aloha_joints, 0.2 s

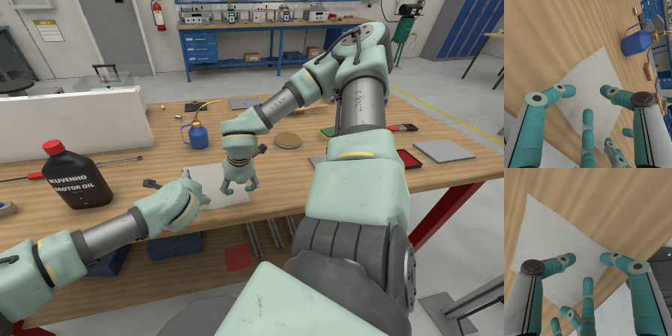R joints -28 113 4 131 -131 71 83, 368 -453 51, 21 -22 -95, -69 66 -30, 43, tips 0 -29 146, 25 14 147, -26 15 146. L joints 82 -21 -101 81 -164 69 56, 467 -346 58, 54 -55 -64, 45 -46 77, 42, tips 0 29 146, 25 -15 146, -25 -15 146. Torso joints 371. Camera 71 -75 534, 41 -64 -65, -84 -55 0
[1.427, -0.360, -1.769, 1.407, -2.867, 1.204, 0.984, 0.30, 0.000, 0.029, 0.146, 0.025, -0.015, 0.146, -0.025, -0.015, 0.146, -0.487, 1.977, 0.064, 2.289, -2.285, 1.231, 1.455, 0.30, 0.000, -0.029, 0.146, 0.025, 0.014, 0.147, -0.026, 0.015, 0.146, 0.371]

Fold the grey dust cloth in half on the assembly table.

[1.428, -0.362, -1.785, 1.404, -2.867, 1.191, 1.002, 0.30, 0.000, 0.029, 0.147, 0.026, -0.015, 0.146, -0.026, -0.015, 0.146, -0.512, 1.967, 0.072, 2.296, -2.324, 1.235, 1.496, 0.30, 0.000, -0.030, 0.146, 0.025, 0.015, 0.147, -0.026, 0.015, 0.146, 0.370]
